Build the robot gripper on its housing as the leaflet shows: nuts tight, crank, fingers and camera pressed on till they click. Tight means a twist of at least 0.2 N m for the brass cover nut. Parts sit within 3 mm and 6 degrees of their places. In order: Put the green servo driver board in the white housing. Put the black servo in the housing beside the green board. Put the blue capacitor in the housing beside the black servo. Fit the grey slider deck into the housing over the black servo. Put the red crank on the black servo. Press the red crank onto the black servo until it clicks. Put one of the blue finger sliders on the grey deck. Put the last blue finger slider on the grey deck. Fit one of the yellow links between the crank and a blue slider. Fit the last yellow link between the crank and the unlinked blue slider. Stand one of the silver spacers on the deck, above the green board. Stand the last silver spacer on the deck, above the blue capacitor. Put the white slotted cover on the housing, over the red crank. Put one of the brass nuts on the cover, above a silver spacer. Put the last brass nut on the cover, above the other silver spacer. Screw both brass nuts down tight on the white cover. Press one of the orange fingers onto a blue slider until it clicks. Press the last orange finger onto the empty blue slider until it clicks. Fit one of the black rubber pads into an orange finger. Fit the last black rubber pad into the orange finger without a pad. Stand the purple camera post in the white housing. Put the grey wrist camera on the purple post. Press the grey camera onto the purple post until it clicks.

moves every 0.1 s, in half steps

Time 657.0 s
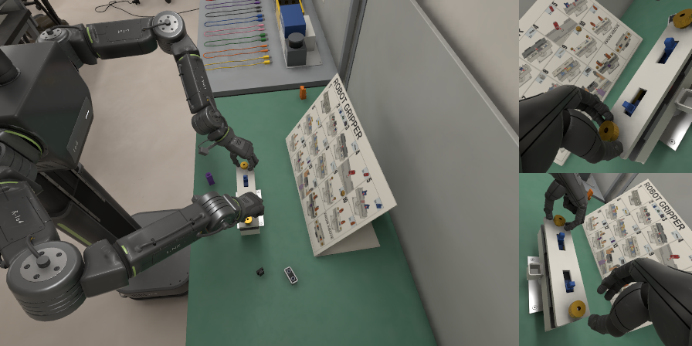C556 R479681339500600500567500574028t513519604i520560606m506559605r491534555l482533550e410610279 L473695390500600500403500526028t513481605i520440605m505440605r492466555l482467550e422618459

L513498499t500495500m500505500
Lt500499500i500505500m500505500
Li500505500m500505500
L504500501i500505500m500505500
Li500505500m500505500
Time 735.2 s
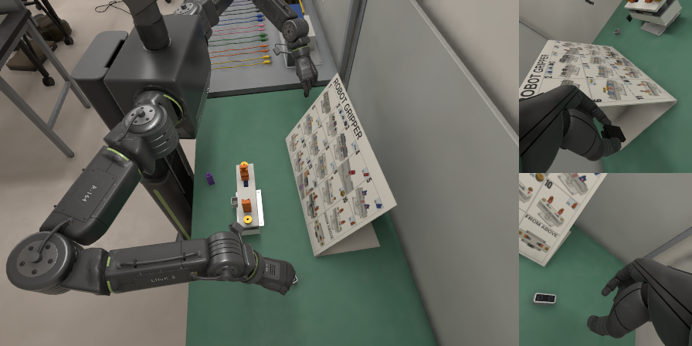C556 R498675295500600500600500493019t513517604i513562605m505537562r491534555l482532550e402618287 L526678459518598499483504598009t513476604i513446605m506463554r492465548l482465544e469614534

L449444384
L474458364501504501500e600464444
L489470354
L496476350501502496500
L498478349503502494500
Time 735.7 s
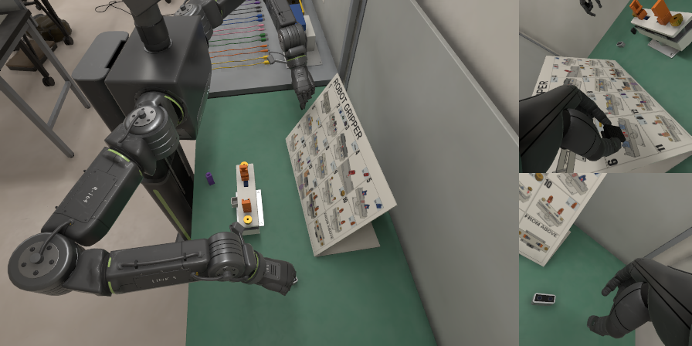C556 R498675295500600499600500493019t513517604i513562605m505537562r491534555l482532550e402618287 L522671434518598501484502599009t513476604i513446605m506463554r492465548l482465544e485608525

L496478347503502492500
L496480347503502492500
L497482356500502492500
L497482370500502492500e577490382
L497486398
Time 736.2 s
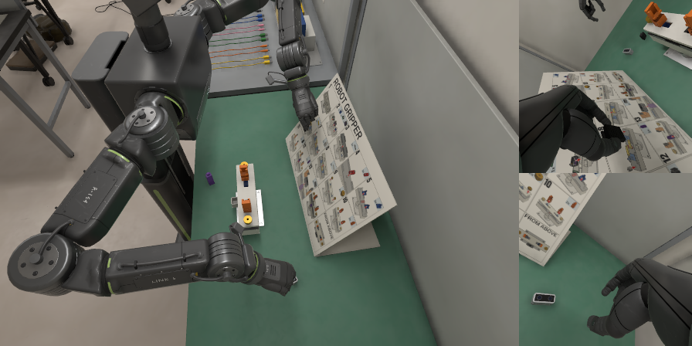C556 R498675294500600500600500493019t513517604i513562605m505537562r491534555l482532550e401618287 L522668406522597503485500599009t513476604i513446605m506463554r492465548l482465544e505605502

L497488426500502494500
L498492456
hold
L499498493
hold
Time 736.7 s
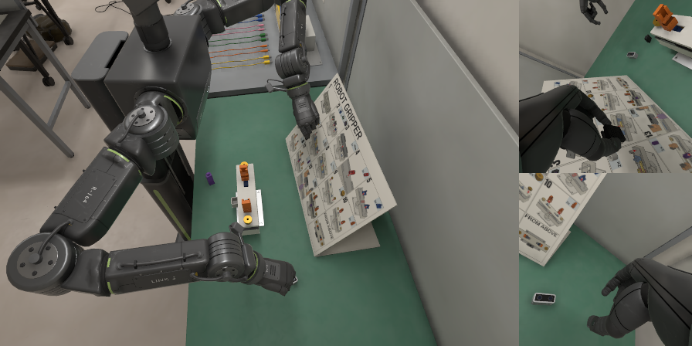C556 R498675294500600500600500493019t513517604i513562605m505537562r491534555l482532550e402618287 L522667399524597504486500599009t513476604i513446605m506463554r492465548l482465544e510604493

hold
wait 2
B498499501
B491495503
B481489506
B471482510
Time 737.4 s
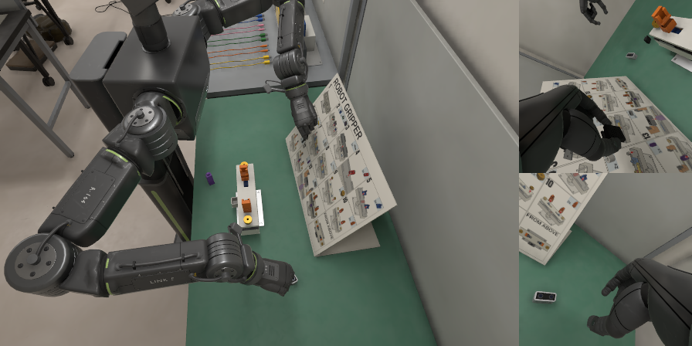C556 R497675294500600499600500494019t513517604i513562605m505537562r491534555l482532550e399618285 L520667398523597503485500599009t513476604i513446605m506463554r492465548l482465544e505604492

B462476513
B454472515
B447468517
B443465519
B441463520
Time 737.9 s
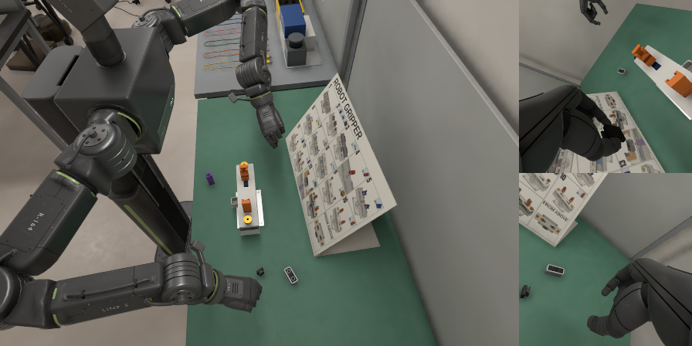C556 R477675285500600500600500499019t513517604i513562605m505537562r491534555l482532550e381618271 L494667391524597505480500598009t513476604i513446605m506463554r492465548l482465544e476604484

B441463520
B441464519
B444466519
B449469517
B456473515
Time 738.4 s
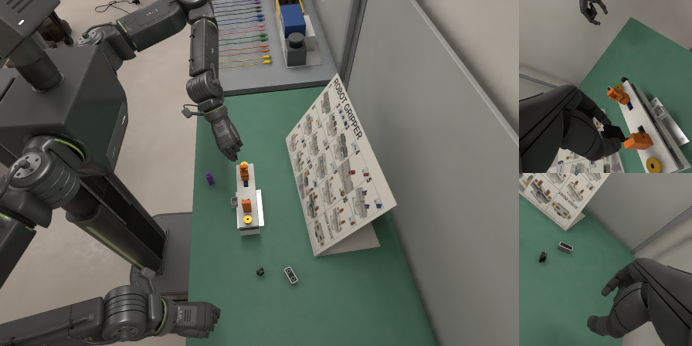C556 R455675273500600500600500506019t513517604i513562605m505537562r491534555l482532550e361618253 L465667380524597507473500596009t513476604i513446605m506463554r492465548l482465544e441604471

B464478512
B473483509
B483490505
hold
hold
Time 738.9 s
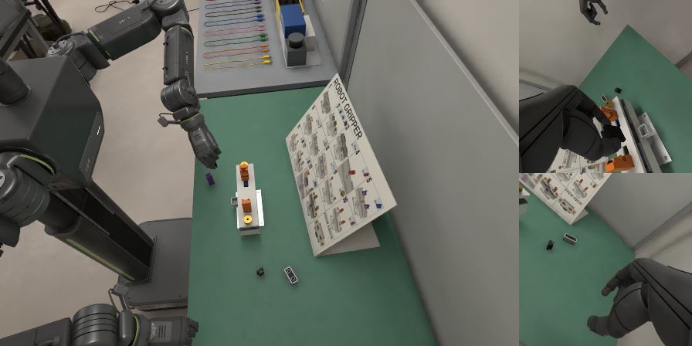C556 R446675267500600500600500509019t513517604i513562605m505537562r491534555l482532550e353618245 L453666374523597507471500596009t513476604i513446605m506463554r492465548l482465544e426604466

hold
hold
hold
hold
hold
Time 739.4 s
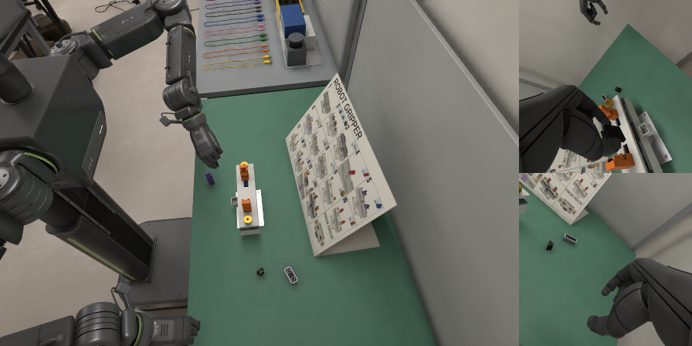C556 R447675268500600500600500509019t513517604i513562605m505537562r491534555l482532550e352618245 L454667375523597507471500596009t513476604i513446605m506463554r492465548l482465544e427604466

hold
hold
hold
hold
hold
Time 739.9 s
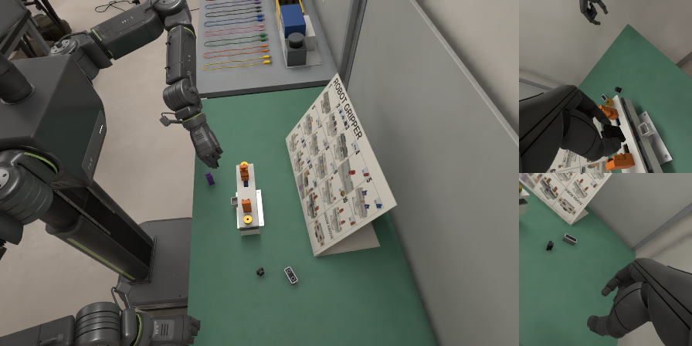C556 R447675268500600500600500509019t513517604i513562605m505537562r491534555l482532550e352618245 L454667375523597507471500596009t513476604i513446605m506463554r492465548l482465544e427604466

L508494503500492500500
L521492504500480500500
L535490504500462500500
L541490504500444500500
L542490503500430500500
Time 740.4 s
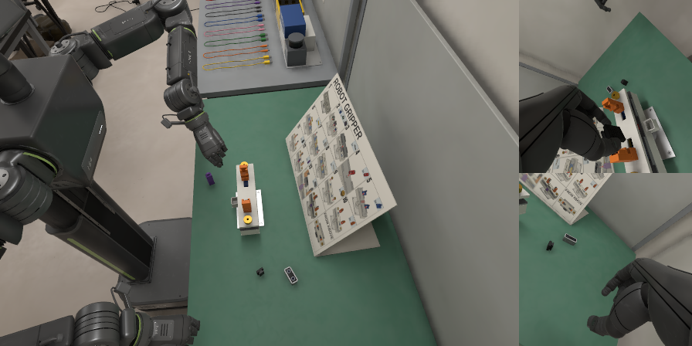C556 R447675268500600500600500509019t513517604i513562605m505537562r491534555l482532550e353618245 L457666375522597510460500592009t513476604i513446605m506463554r492465548l482465544e428605464

L541492504499422499500
L540494503500416497500e528502446
L538498504500414497500e528486435
L538502504500414497500e527458419
L538506504501414499500e522436407
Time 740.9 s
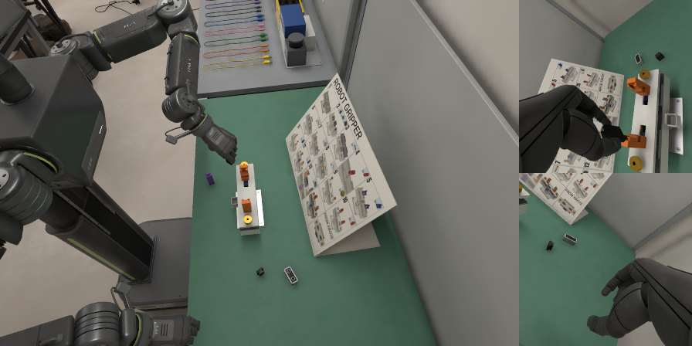C556 R447675268500600500600500509019t513517604i513562605m505537562r491534555l482532550e352618245 L465665376514597519421499561009t513476604i513446605m506463554r492465548l482465544e433604454

L538510504501414499500e516424395
L537514505501414499500e511426387
L534520506501420499500e507440388
L528526506500428497500e502454395
L520532506500446497500e504480419
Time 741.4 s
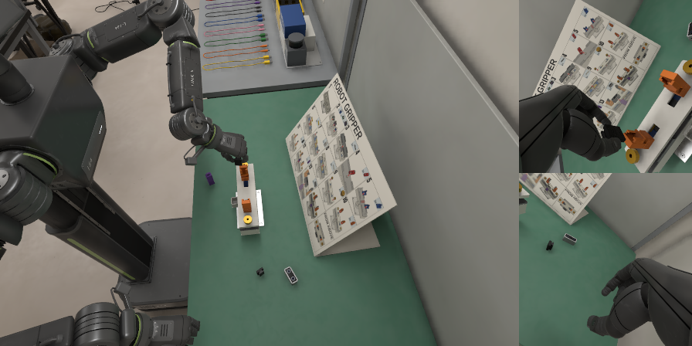C556 R447675268500600500600500509019t513517604i513562605m505537562r491534555l482532550e352618245 L472668376501597524401499511009t513476604i513446605m506463554r492465548l482465544e435592435

L513532504500464497500
L506528503
L501520504501492499500
L499512501
L497506503
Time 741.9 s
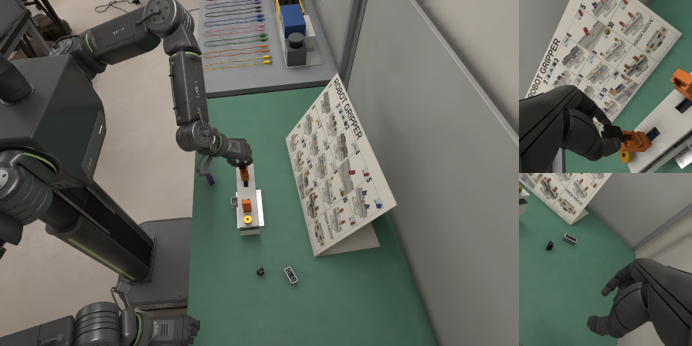C556 R447675268500600500600500509019t513517604i513562605m505537562r491534555l482532550e353618245 L474674377498597524400500491009t513476604i513446605m506463554r492465548l482465544e436592428

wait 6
L497498503
hold
hold
L497500503
L500502503
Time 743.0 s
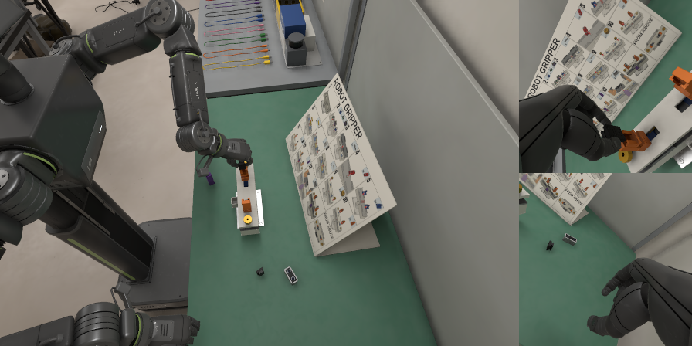C556 R447675268500600500600500509019t513517604i513562605m505537562r491534555l482532550e352618245 L474674377498597524400500491009t513476604i513446605m506463554r492465548l482465544e436593428

L500506503
L499508501500498500500
L499508501
hold
hold
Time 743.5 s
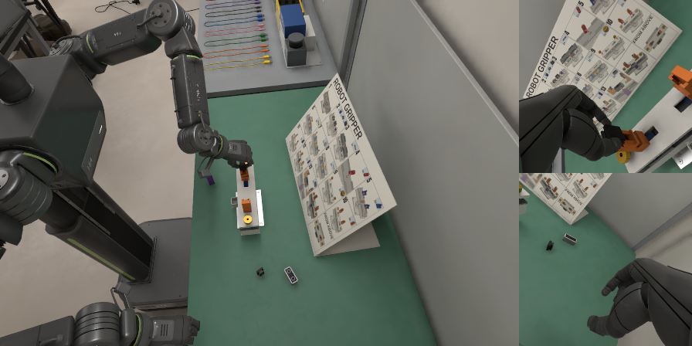C556 R447675268500600500600500509019t513517604i513562605m505537562r491534555l482532550e352618245 L474676377498597524401500490009t513476604i513446605m506463554r492465548l482465544e436594428

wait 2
L496500501500502500500
L497504500
L497508500
L499510501500502500500
L497510503
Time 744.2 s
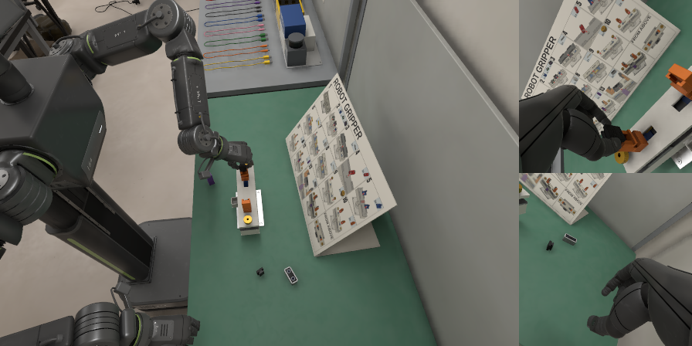C556 R447675268500600500600500509019t513517604i513562605m505537562r491534555l482532550e352618245 L474677377498597524400500491009t513476604i513446605m506463554r492465548l482465544e436594427

L497510503
hold
hold
hold
hold
L499506501
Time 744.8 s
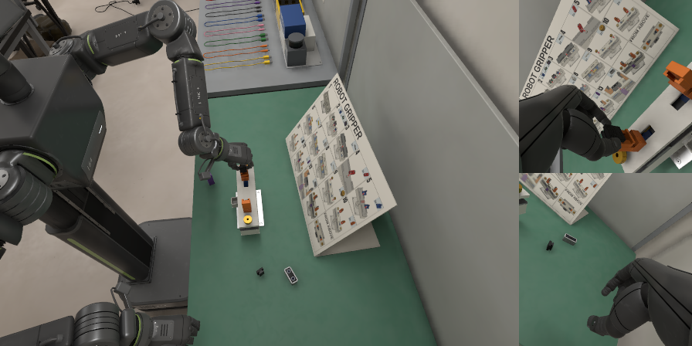C556 R447675268500600500600500509019t513517604i513562605m505537562r491534555l482532550e352618245 L474678377498597524400500491009t513476604i513446605m506463554r492465548l482465544e437595427

L499512501
L499518501
L497520503
L497518503
L497514503
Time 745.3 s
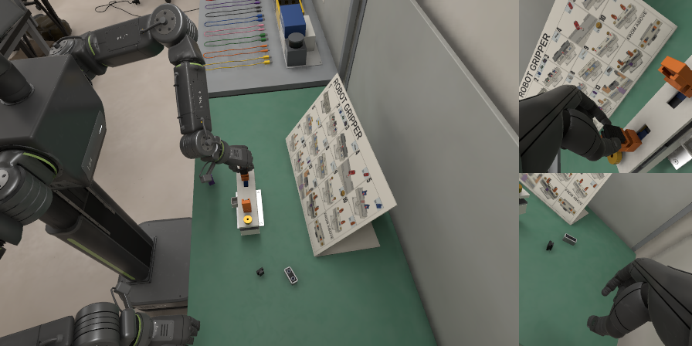C556 R447675268500600500600500509019t513517604i513562605m505537562r491534555l482532550e352618245 L474682377498597524400500491009t513476604i513446605m506463554r492465548l482465544e437597427

hold
L497504503
hold
hold
hold
Lt501494499i501505499
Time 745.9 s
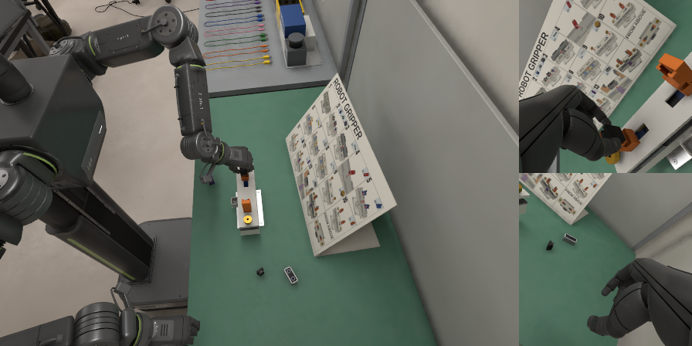C556 R447675268500600500600500509019t513517604i513562605m505537562r491534555l482532550e352618245 L474683377498597524400500491009t513476604i513446605m506463554r492465548l482465544e437598427

Lt500498500i500502500
Lt500501500i500499500
Lt500501500i500499500
Lt500502500i500498500
L499498501t500503500i500498500
L499494501t500504500i500495500m500500501r500500501l500500501
L499486501m500501504r500502502l500500502
L499474501m500500505r500502503l500500503e494480500
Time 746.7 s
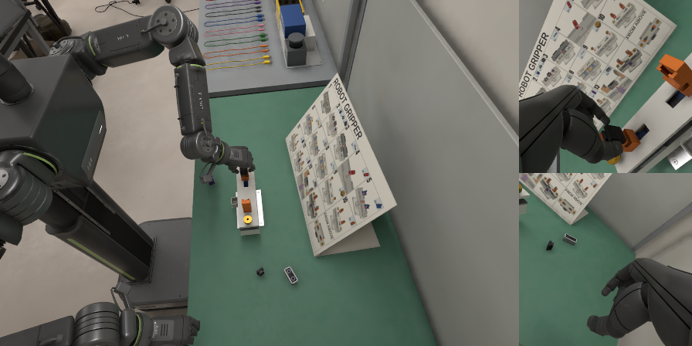C556 R447675268500600500600500509019t513517604i513562605m505537562r491534555l482532550e352618245 L474682377498597524400500491017t513481605i513440606m506463556r492466549l482466545e437598427

L497462503m499500505r500501505l501501504
L497446503m499500504r500499504l501502503
L497434503m500500502r500499503l501501502
L497440500m500500502l500500501
L497456500r500500501l500500501
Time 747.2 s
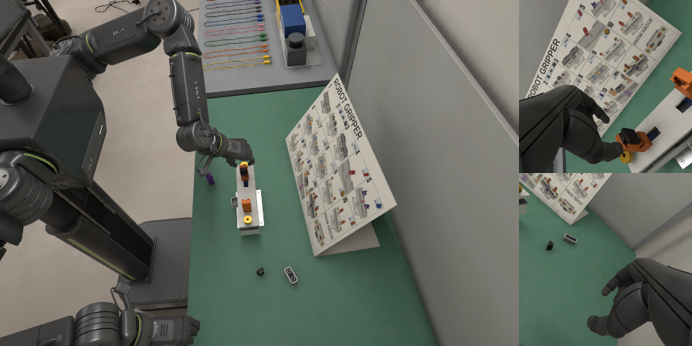C556 R447675268500600500600500509019t513517604i513562605m505537562r491534555l482532550e352618245 L474674377498597524400500491018t513482605i513439606m505463561r492466555l482467549e436592429

L499474501
hold
hold
L497498503
hold
hold
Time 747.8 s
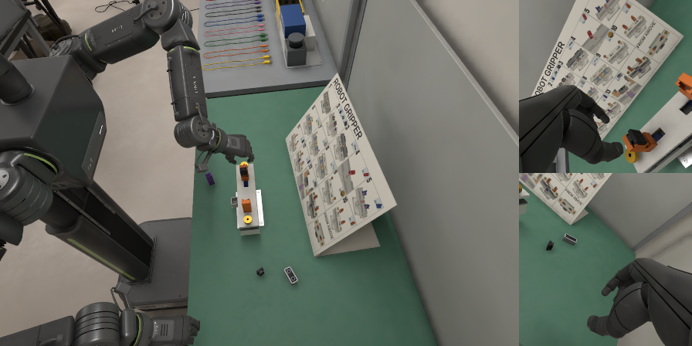C556 R447675268500600500600500509019t513517604i513562605m505537562r491534555l482532550e352618245 L474670377498597524400500491018t513482605i513439606m505463562r492466555l482467550e435590429

R511496517t500499500 L494496523499500499500
R527494535500498500500 L493494547496500499500e492486542
R553496561500490500500 L489492585492500500500e482480584
R571498582500482500500 L488494617486500500500e469480619
R585508599500472500500 L485498643479500499500e454490652
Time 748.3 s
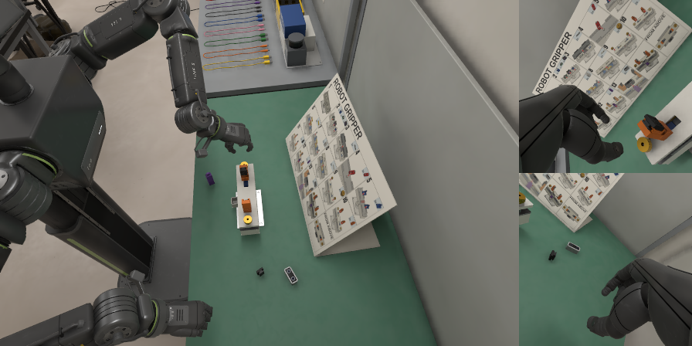C556 R453675274500600500599500512020t513516604i513562605m505537562r491534555l482532550e361618244 L473669386498598521400500491018t513482605i513439606m505463562r492466555l482467550e433588439

R594516607500466500500 L482504657476500499500e437504671
R595530611499460499500 L478508661473500499500e419528684
R595542611499456499500 L477514660473500499500e402562690
R592556608500454497500 L478520650476500499500e395586674
R588570601501454499500 L481526636482498499500e396590645
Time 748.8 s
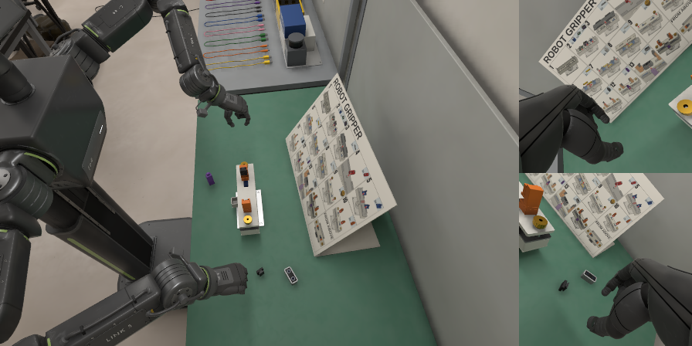C556 R473681296500600499592501540020t513516604i513562605m505537562r491534555l482532550e389617246 L470671417500600503400500492018t513482605i513439606m505463562r492466555l482467550e418594473

R580590590501456499500 L486526608e413572605
R568606576501460499500 L489522579e438546563
R553614558501468499500 L493514547499500499500
R537612539500478497500
R520594523500486497500
